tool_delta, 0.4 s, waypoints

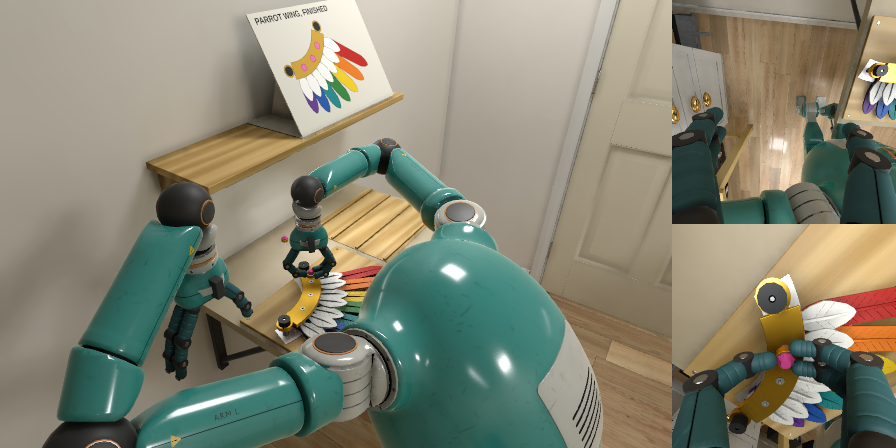R -75 715 903, -2 100 -1, 98 2 21, 12, tips 0 -16 129, 12 13 131, -12 14 131. L -203 539 530, 0 100 0, 58 0 82, 126, tips 0 75 145, 12 -74 147, -12 -74 147. Base. Camera 774, -1 53 85, 100 2 0

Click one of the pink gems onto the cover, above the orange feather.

R471495508499499505488t500503498i500496498m500494497 L500500500
